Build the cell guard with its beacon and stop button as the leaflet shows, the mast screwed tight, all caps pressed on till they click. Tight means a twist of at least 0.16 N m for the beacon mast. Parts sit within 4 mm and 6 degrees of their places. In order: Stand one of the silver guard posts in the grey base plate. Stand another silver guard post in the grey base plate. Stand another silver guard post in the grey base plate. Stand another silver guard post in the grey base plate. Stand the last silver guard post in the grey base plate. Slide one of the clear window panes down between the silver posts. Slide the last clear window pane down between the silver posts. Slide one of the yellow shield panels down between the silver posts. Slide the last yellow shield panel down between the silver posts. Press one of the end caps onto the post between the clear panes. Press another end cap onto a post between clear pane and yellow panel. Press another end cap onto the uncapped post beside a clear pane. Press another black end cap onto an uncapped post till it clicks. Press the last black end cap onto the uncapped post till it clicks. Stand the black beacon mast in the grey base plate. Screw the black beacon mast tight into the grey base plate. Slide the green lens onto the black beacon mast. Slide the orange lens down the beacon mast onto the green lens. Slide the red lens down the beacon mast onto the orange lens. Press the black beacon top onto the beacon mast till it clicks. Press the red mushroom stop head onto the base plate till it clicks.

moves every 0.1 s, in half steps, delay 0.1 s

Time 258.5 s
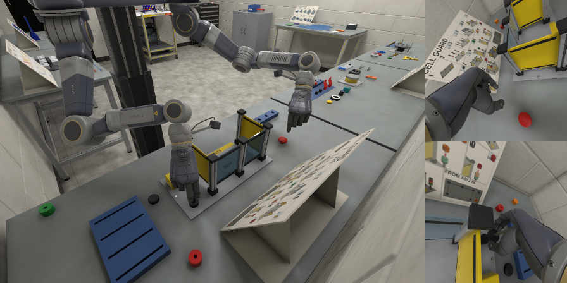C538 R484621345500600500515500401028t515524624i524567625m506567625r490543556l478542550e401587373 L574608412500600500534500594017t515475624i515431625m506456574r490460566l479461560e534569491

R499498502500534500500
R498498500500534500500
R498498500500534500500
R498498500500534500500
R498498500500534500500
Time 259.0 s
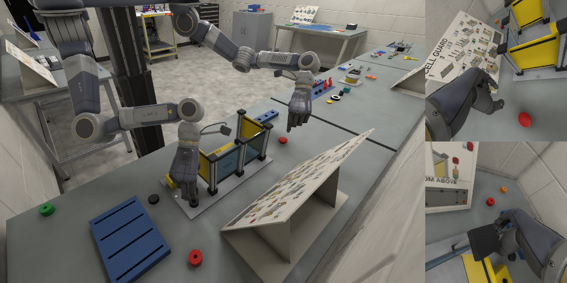C538 R484621345500600500482500402028t515524624i524567625m506567625r490543556l478542550e410585373 L574608412500600500534500594017t515475624i515431625m506456574r490460566l479461560e534569491

R498498500500532500500
R498498500500522500500
Rt505524493
hold
R498498500500500500500
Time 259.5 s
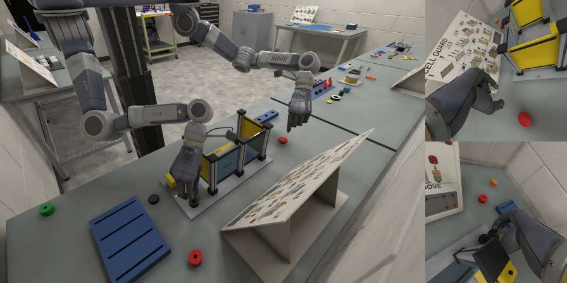C538 R484621345500600500463500407028t514524624i524568625m506567625r490543556l478542550e416584375 L574608412500600500534500594017t515475624i515431625m506456574r490460566l479461560e534569491

Rt504520494i499490497m500491496
R498498500500504500500t502509498i499496499m500496499
R498498500500506500500t500499500i500501500m500501500
R498498500500506500500t500498500i500502500m500502500
R498500500500500500500t500497500i500503500m500503500
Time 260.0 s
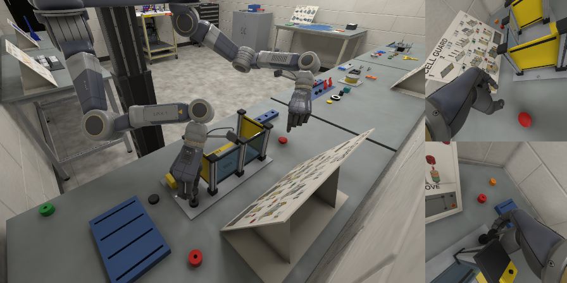C538 R484621345500600500461500408031t514523624i524569625m506569626r490543556l478542550e417583375 L574608412500600500534500594017t515475624i515431625m506456574r490460566l479461560e534569491

R498500500500466500500t501497500i500504500m500503500e471504489
R496500501500424500500t501495500i500505500m500506500r500498504l500499503
R494500499500402500500t501497500r500499503
R496500501500398498500r500498507l501498506e405516490
R498498500500398498500i500501500r500500504l500499503
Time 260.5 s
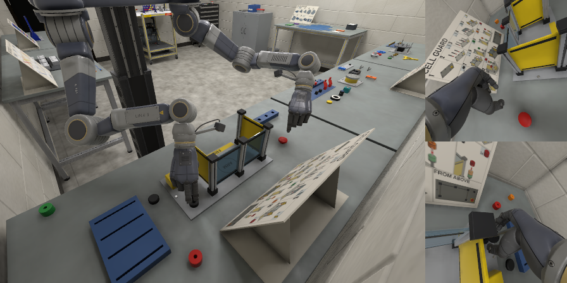C538 R484621345500600500517500401042t515518624i524575625m506576626r490542559l478541553e405586373 L574608412500600500534500594017t515475624i515431625m506456574r490460566l479461560e534569491

R498500500502396500500r500500504
R498500500502396500500r500500502l500500502e431482477
R498498500500400498500r500500502
R496496499500434498500
R498496499501474498500r500499501l500500502
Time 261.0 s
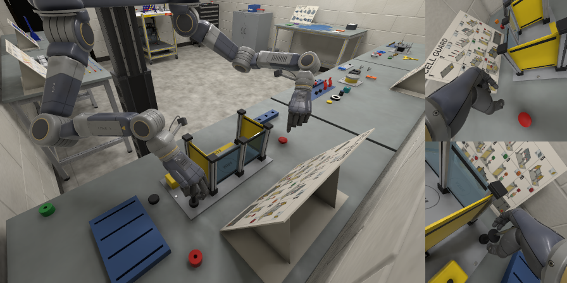C538 R484621345499600499589500455043t515518624i524575625m506576626r490541564l478540558e385584368 L574608412500600500534500594017t515475624i515431625m506456574r490460566l479461560e534569491

Rr500499501
hold
Rt500503500i500497500m500497500l501499501
R496500501500498500500t500505500i500495500m500494500
R496500501500494500500t500505500i500495500
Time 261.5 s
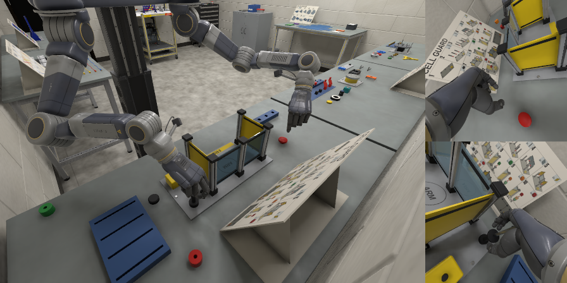C538 R484621345500600500592500461040t515519624i524574625m506574626r490540566l479539560e383582367 L574608412500600500534500594017t515475624i515431625m506456574r490460566l479461560e534569491

R498500500500494500500t500504500i500495500m500494500
Rt500504500i500495500m500494500
Rt500499500i500498500m500494500
Rt500507498i499497499m500497498l500500499
R496500501500510500500t501516496i499493498m500494496r500500497l500500497
R496498501500520500500t501521495i499491498m499492496l501500497
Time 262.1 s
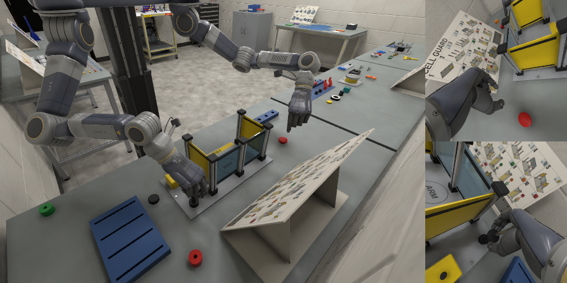C538 R484621345500600500593500463031t515522624i524568625m506568626r490540566l479539560e383582366 L574609412500600500534500594017t515475624i515431625m506456574r490460566l479461560e534569491

R498498500500518500500t502519495i499491498m499491497r500500497e505502503
R498498500t503520494i498489497m499489496r500500497l501501497
Rt504522494m500488496
Ri498489497r500500497l500500498
Rr500500497l500500498
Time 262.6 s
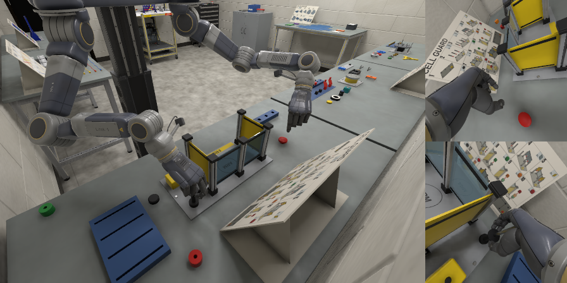C538 R484621345500600500589500454028t514525624i524568625m506568625r490540561l479540555e384583367 L574608412500600500534500594017t515475624i515431625m506456574r490460566l479461560e534569491

Rl500500498
hold
Rr499501498l500501498
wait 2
R496496501500514498500t504522494r500502499l500501499
R496496501500528498500
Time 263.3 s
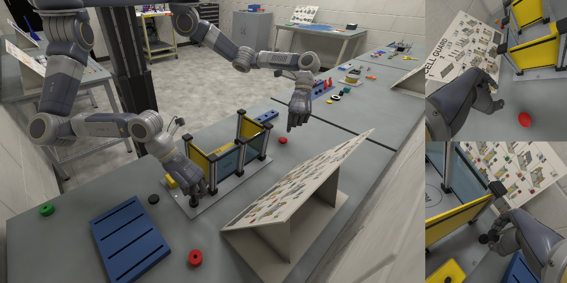C538 R484621345500600500589500454028t514525624i524568625m507568625r490541557l479541551e384583367 L574608412500600500534500594017t515475624i515431625m506456574r490460566l479461560e534569491

R498496500500532500500
R498498500500532500500
R498498500500532500500t506522494
R496496499500532500500
R496498499498524500500e516500498
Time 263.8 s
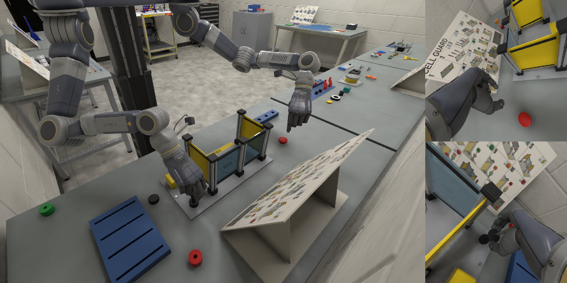C538 R484621345500600501573500431028t512525624i524567625m507568625r490542556l478541551e388586371 L574608412500600500534500594017t515475624i515431625m506456574r490460566l479461560e534569491

R496498499498516500500t508522494
R496496499500512500500
R496498501500500500500
Rt509522493
hold
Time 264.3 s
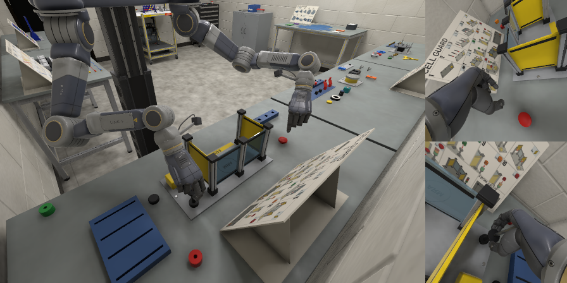C538 R484621345500600500564500423028t512525624i524567625m507568625r490542556l478541551e389587371 L574609412500600500534500594017t515475624i515431625m506456574r490460566l479461560e534569491

hold
hold
R498498499500514500500t510522494i498489497
R498498499500528500500
R498498500500534500500
R498498500500532500500
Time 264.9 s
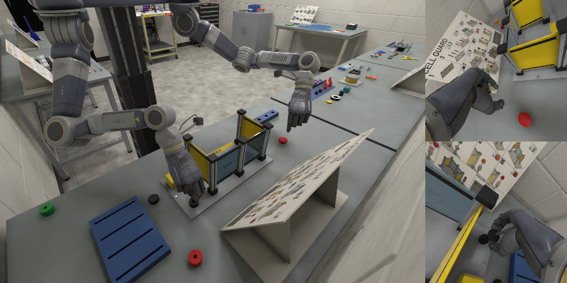C538 R484621345500600500557500418028t513525624i525567625m507568625r490542556l478541551e391587372 L574608412500600500534500594017t515475624i515431625m506456574r490460566l479461560e534569491

R498498500500520500500
Rt512523493
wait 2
Rt507512498i498495499m499493498
Rt499500500i500499500m500499500
Rt500498500i500501500m500501500
R496498501t501498500i500503500m500503500
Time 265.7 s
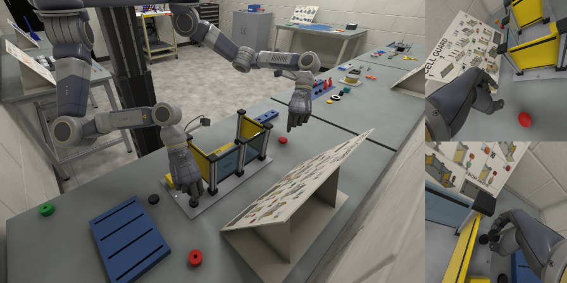C538 R484621345500600500545500411030t511523624i525567625m507569626r490542556l478541551e395588372 L574608412500600500534500594017t515475624i515431625m506456574r490460566l479461560e534569491

Rt501497500i500504500m500504500
Rt502495500i500507500m500506500r500499502l500499501
Rt502496500i499506500r500497503l501498505
Rt503498500r500498506l500499504
Ri499501500m499500499r500499504l500499503
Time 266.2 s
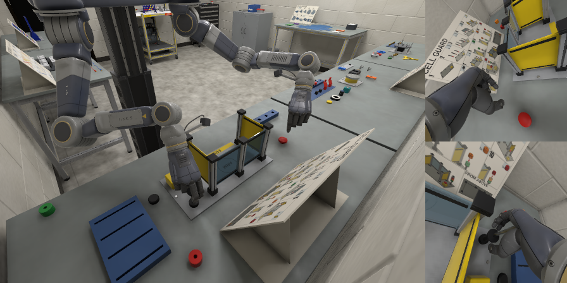C538 R484621345500600500544500410042t513518624i525575625m507575626r490541558l478540552e395588372 L574608412500600500534500594017t515475624i515431625m506456574r490460566l479461560e534569491

Rr500500503l500500503
Rr500500502
Rr500500502l500501503
Rr500500502l501500502
Rr500500502
Rr500500502
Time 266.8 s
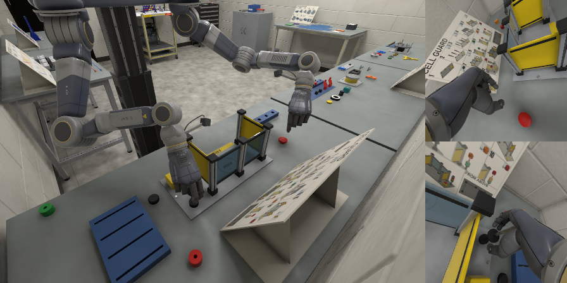C538 R484621345500600500544500410043t514518624i524576625m506575625r490540564l479540559e395588372 L574608412500600500534500594017t515475624i515431625m506456574r490460566l479461560e534569491

R498486500l500499501
R498464500
R496438501e512476474
R496416501e518466465
R492396500500502500500e526460463
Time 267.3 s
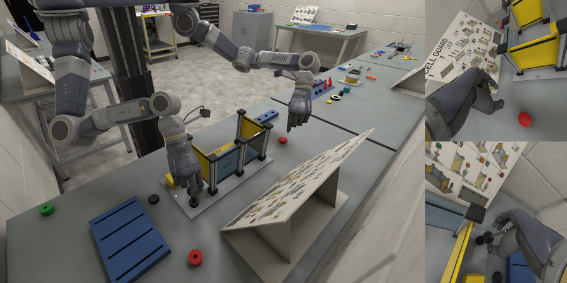C538 R484611345500600500544500410043t514518624i524576625m506575625r490540566l479539560e396585370 L574608412500600500534500594017t515475624i515431625m506456574r490460566l479461560e534569491

R484382500500506500500e530454462
R456390498500514500500e515462468
R419416495500522502500e485480481
R389446494502528501500e462498495
R379468492500532500500e442504499
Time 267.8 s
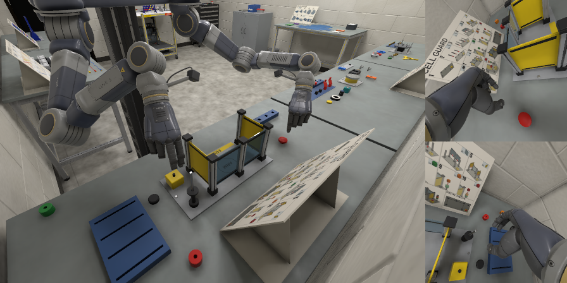C538 R472585344500600500532500405043t515518624i524576625m506575625r490540566l479539560e399576361 L574608412500600500534500594017t515475624i515431625m506456574r490460566l479461560e534569491

R377484492500534500500e407466473
R373496491500538502500e375424458
R366508491502542501500e367420476
R365516493502542501500e374444506
R367520493502544501500e381458526
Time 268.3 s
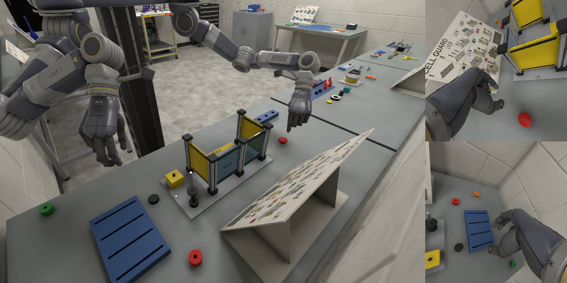C538 R438583342501600499498499400043t515518624i524576625m506575625r490540566l479539560e371565356 L574608412500600500534500594017t515475624i515431625m506456574r490460566l479461560e534569491

R371526494502544501500e382448539
R371532494500544502500e382432549
R373540493500542500500e391422561
R377546494500542500500e406434570
R382554495500542500500e426472579
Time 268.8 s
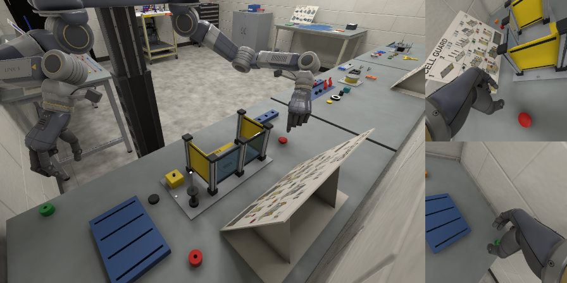C538 R402592340500600500458500409043t515518624i524576625m506575625r490540566l479539560e338549369 L574608412500600500534500594017t515475624i515431625m506456574r490460566l479461560e534569491

R388562494500538500500e444498583
R398570496502534501500e458486564
R413574496500530502500e473464533
R431574496500526500500e489456505
R450570498500520500500e499484496
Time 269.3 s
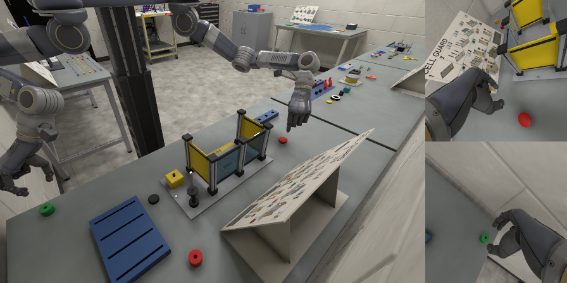C538 R375611339500600500431500428043t515518624i524576625m506575625r490540566l479539560e323542387 L574608412500600500534500594017t515475624i515431625m506456574r490460566l479461560e534569491

R469564499500514500500e505518497
R482554502498510500500e506528499
R490538502e506524499
R497524503
R500510502
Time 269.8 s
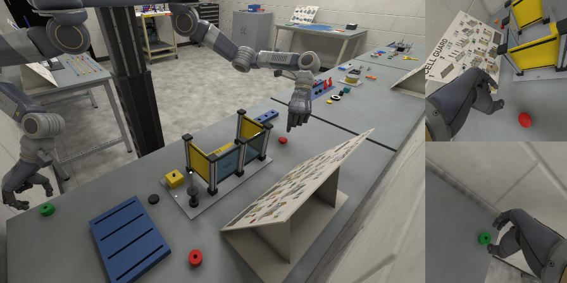C538 R368626338500600500424500435043t515518624i524576625m506575625r490540566l479539560e324543387 L574608412500600500534500594017t515475624i515431625m506456574r490460566l479461560e534568491

R500502500
hold
hold
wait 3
R501500504
hold
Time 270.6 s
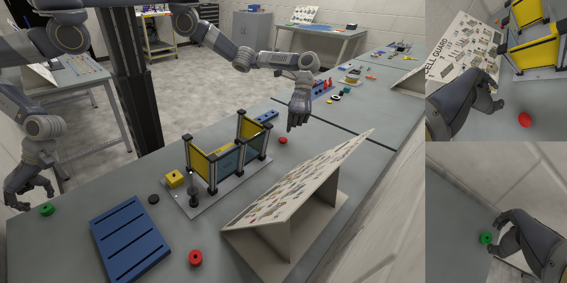C538 R369627338500600500424500435043t515518624i524576625m506575625r490540566l479539560e324545387 L574608412500600500534500594017t515475624i515431625m506456574r490460566l479461560e534569491

hold
hold
R502520500502500500500t500499500i500501500m500501500
R504538499
R502542501
R500536502e512520491
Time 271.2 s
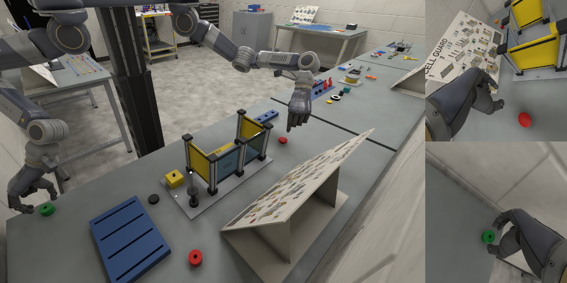C538 R369631338500600501424501435044t514517624i524576625m506576625r490540566l479539560e325548386 L574608412500600500534500594017t515475624i515431625m506456574r490460566l479461560e534569491

R499520502
hold
hold
hold
R500500500t501505500i500495500m500496500
R500502498
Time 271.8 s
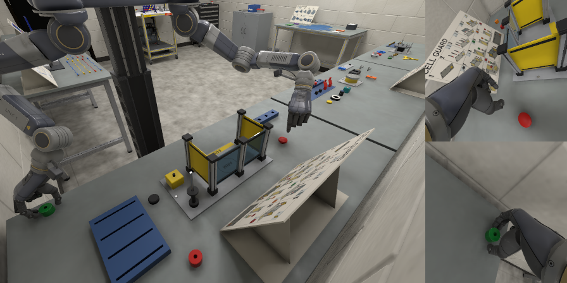C538 R369636338500600501424501435045t514517624i524577625m506576625r490540566l479539560e326550386 L574608412500600500534500594017t515475624i515431625m506456574r490460566l479461560e534569491

Ri500495500m500496500
Rt500504500i500495500m500496500
Ri500495500m500496500
Rt500503500i500494500m500496500
Rt500499500i500499500m500496500
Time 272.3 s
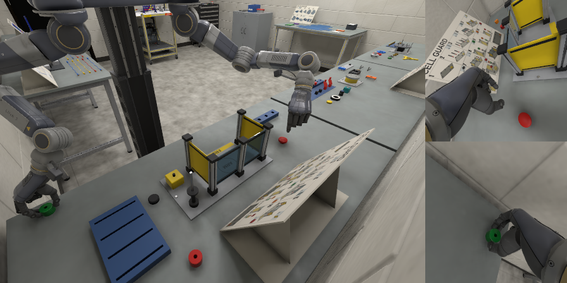C538 R370636338500600501424501435032t515523624i524569626m506570625r490540566l479539560e326550386 L574608412500600500534500594017t515475624i515431625m506456574r490460566l479461560e534569491

R499496502t500501500i500498499m500501500
R500482502t501508499i499496499m500499499l500500499
R504464501500498502500t501515497i499493498m500496498r500500497l501500497
R519448504500492502500t501516496i499492498m500493498
R538436505500484500500i499491498m500493498r500500497l501501497e504470481
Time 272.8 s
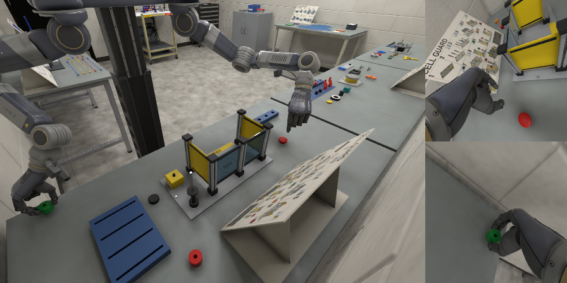C538 R370632338500600501424500435029t515524624i524568625m506569625r490540565l479539559e326549385 L574608412500600500534500594017t515475624i515431625m506456574r490460566l479461560e534569491

R563430505500476500500m500493498r500500497l501501497e514470464
R585430504500470500500t501516496i498490498m500492498r500500497e527478448
R604436506500466500500r500500497l500500498e538486435
R613440508500462500500r500500497l500500498e553490428
R617446509500458500500l500500498e563494427
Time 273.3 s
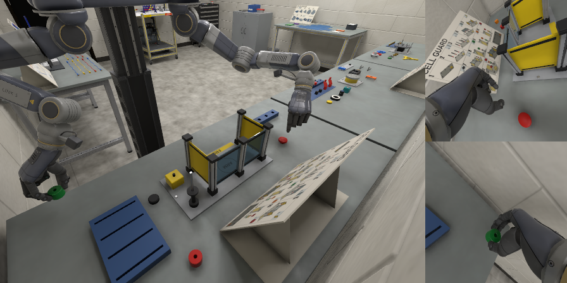C538 R390614339500600500442500419028t515524624i524567626m506568625r490540560l479540554e331542374 L574608412500600500534500594017t515475624i515431625m506456574r490460566l479461560e534569491

R619452508500456498500e570490430
R619458508500454498500t502517496r500501499l500501499
R621460508500452500500
R621464508500454500500e588486446
R624466509501454498500r499501499l500501499e588480454
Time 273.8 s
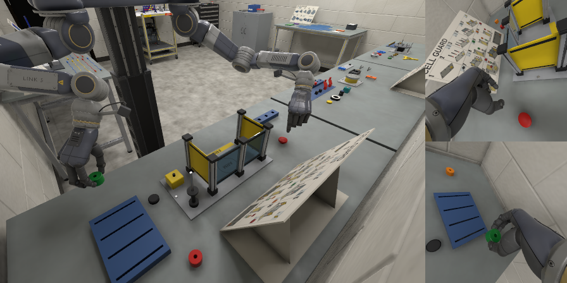C538 R423601341499600500481500402028t515524624i524567626m506568625r491540558l479540552e351540356 L574608412500600500534500594017t515475624i515431625m506456574r490460566l479461560e534569491

R624468509501456498500e588484463
R623472508500458498500e590492470
R621476508500460498500r500502499e587492477
R615480507500464498500e585490484
R604486506500472498500e582492491
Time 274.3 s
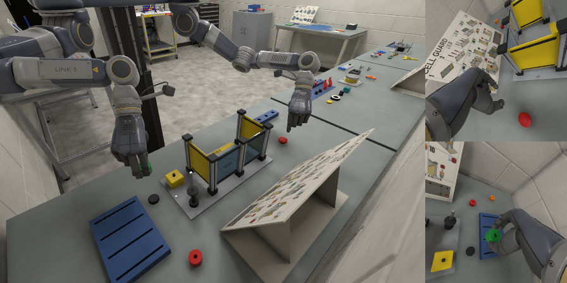C538 R458593343499600501523501403028t515524624i524567626m506568625r490542556l478541551e377536346 L574608412500600500534500594017t515475624i515431625m506456574r490460566l479461560e534569491

R590490505500478498500e571494495
R573496505500484498500
R559502504500488498500
R535510502
R516514500
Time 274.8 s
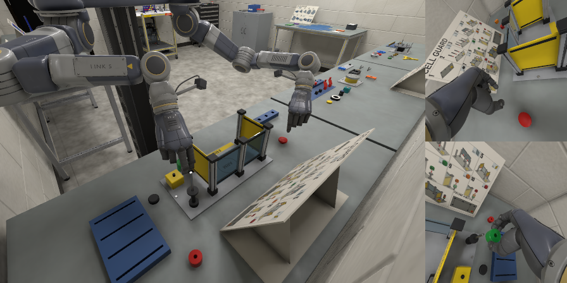C538 R482592344499600500542501409028t515524624i524567626m506568625r490543556l478541551e395535344 L574608412500600500534500594017t515475624i515431625m506456574r490460566l479461560e534569491

R504510501
hold
R498500500
hold
hold
R496500501
